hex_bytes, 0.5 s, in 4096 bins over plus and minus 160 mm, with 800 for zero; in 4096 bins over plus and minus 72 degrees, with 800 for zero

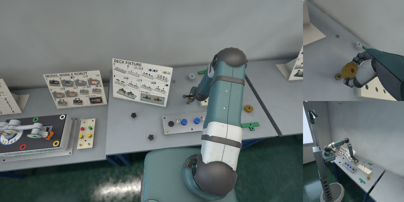R 295 879 579, 0 100 1, 24 -1 97, 48, tips 15 15 124, 24 78 125, 6 79 125. Base. Head 2 58. Camera 947, 0 85 53, 100 0 0

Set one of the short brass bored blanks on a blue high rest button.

5FF29F6A38077FD89CA70800800800800800800800800800800800800800800
